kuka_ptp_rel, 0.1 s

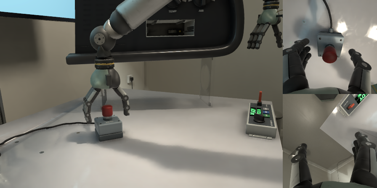R joints 117 2 -106 74 -84 30 70, 560 20 270, 0 0 -100, 0 100 0, 126, tips 0 -75 145, 23 74 147, 0 74 147, -23 74 147. L joints -63 128 -12 53 -16 52 -152, 468 750 77, 0 0 -100, 5 -100 0, 108, tips 0 64 146, 23 -62 147, 0 -62 147, -23 -62 147. Torso joints 679. Camera -224 860 308, 92 -30 -24, -32 -95 -2

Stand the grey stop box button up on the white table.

R: PTP_REL {A1 0.00, A2 0.04, A3 0.02, A4 0.06, A5 0.01, A6 -0.02, A7 0.02}
L: PTP_REL {A1 -0.19, A2 -0.09, A3 0.10, A4 0.19, A5 0.15, A6 -0.32, A7 0.10}
L: GRIP(112.2)
